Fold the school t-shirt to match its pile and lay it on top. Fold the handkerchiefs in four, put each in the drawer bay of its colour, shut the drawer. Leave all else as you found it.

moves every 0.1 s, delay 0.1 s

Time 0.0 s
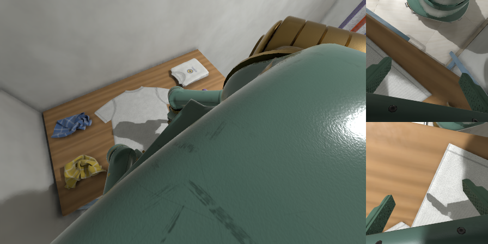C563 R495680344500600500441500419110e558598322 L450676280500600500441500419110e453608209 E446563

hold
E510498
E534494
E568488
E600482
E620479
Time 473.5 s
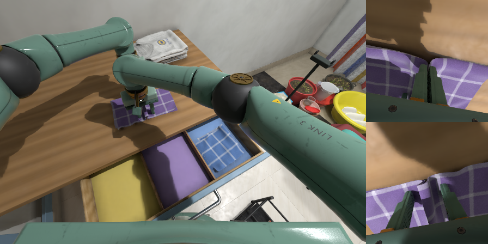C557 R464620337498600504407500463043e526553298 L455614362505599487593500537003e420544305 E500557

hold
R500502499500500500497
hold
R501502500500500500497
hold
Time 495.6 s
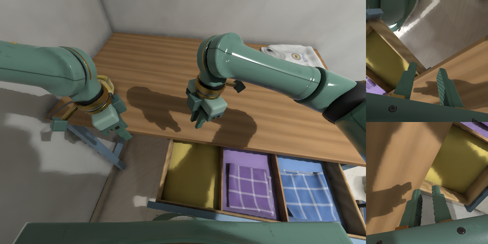C557 R510598313485598491548499412018e587559300 L458597304517598498451511587036e386515282 E500557

L496497507501495501500
L496498508501494501500
L495498509501494502500
L494498510500493502500
L494497511500492501500
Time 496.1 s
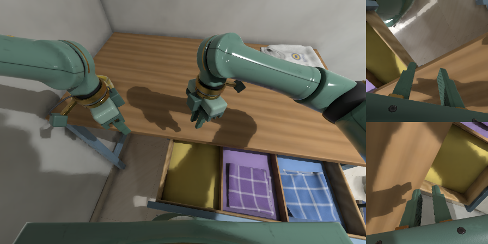C557 R510598313485598491548499412018e587559300 L456595308515599500443509582036e386513282 E500557

L494496511501492501500
L493496511501492502500
L493497511501492502500e500501500
L494498511501492502500e499505501
L494499511500491502500e500504502
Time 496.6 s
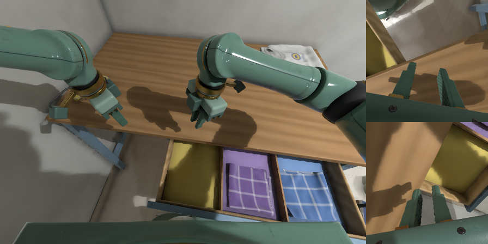C557 R510598313485598491548499412018e587559300 L453594314512599503431506572036e386512281 E500557

L493498511500491502500
L493498510501492502500
L494499511501492502500
L494499511501491502500
L494499510501491502500
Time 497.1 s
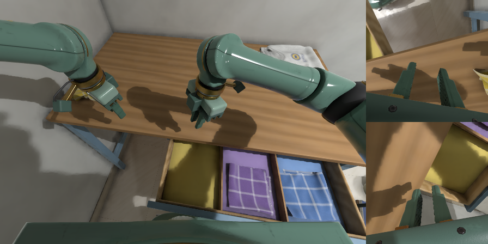C557 R510598313485598491548499412018e587559300 L449594320508600505421503561036e387513282 E500557

L493499510501491502500
L493500510501489501500e500503501
L493500509501487501500e497506500
L493500509502484501500e498504500
L493499510502482501500
